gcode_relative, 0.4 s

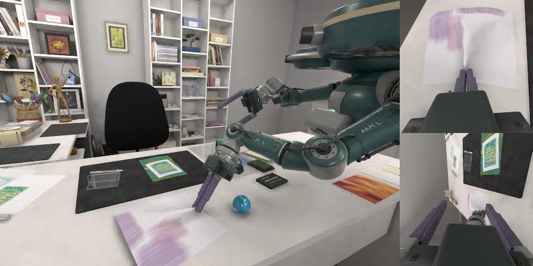R 463 83 220, 64 61 -46, -38 -27 -88, 80. L 478 312 17, 31 57 -76, 88 -47 1, 2. Camera 332 750 348, 31 -91 -27, -94 -33 3

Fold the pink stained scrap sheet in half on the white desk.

T2 G91 G1 X-3.7 Y-5.9 Z59.6 A2.2 B0.1 C-2.6 S0.0
